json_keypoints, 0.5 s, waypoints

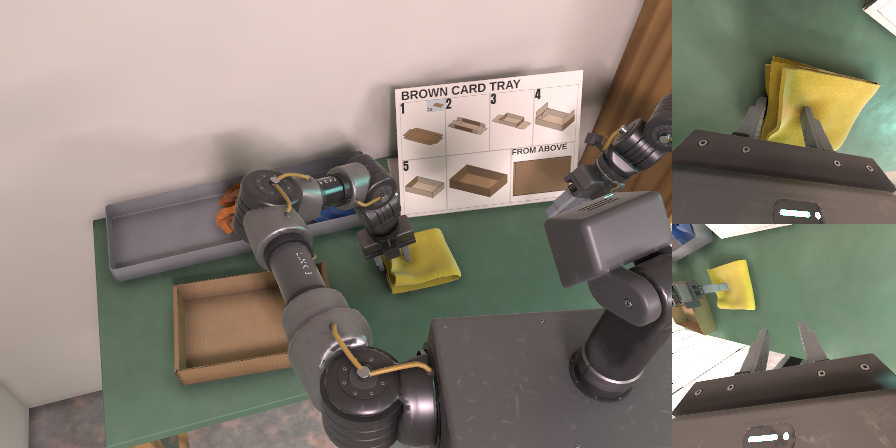R 561 -185 160, -2 50 -86, 29 -82 -49, 41. L 560 148 19, 5 -21 -98, 20 -96 21, 48. Base. Camera -242 295 1203, 61 -2 -79, -6 -100 -2
{"right": {"points": [563.3, -245.1, 263.7, 552.0, -159.6, 175.0, 569.4, -209.6, 145.3]}, "left": {"points": [554.3, 173.5, 136.7, 566.6, 115.9, 26.7, 552.8, 180.9, 12.2]}, "base": [0.0, 0.0, 0.000]}

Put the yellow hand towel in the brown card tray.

{"right": {"points": [563.4, -245.2, 263.7, 552.1, -159.6, 174.9, 569.5, -209.7, 145.2]}, "left": {"points": [554.5, 173.1, 133.7, 566.4, 115.3, 25.6, 555.2, 167.6, 10.6]}}
